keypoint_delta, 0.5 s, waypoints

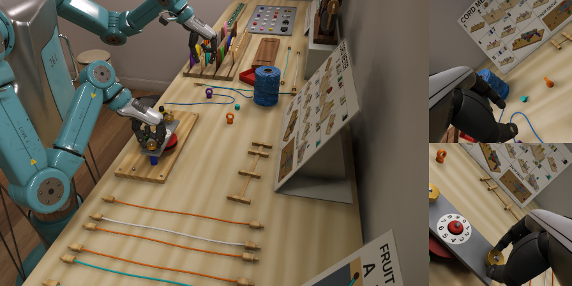R -172 560 765, 0 100 0, 99 0 -15, 11, tips 12 28 124, 17 64 125, 7 45 63. L -38 468 1100, 0 100 0, -99 0 12, 17, tips 15 -25 124, 15 -69 126, 7 -44 74. Base. Camera 643, -1 59 81, 100 1 0

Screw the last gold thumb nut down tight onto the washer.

R500500500511500500488500501t514532487i504470486m500500500 L500500501504500500495500501t500499500i500500500m500500500 B500500500
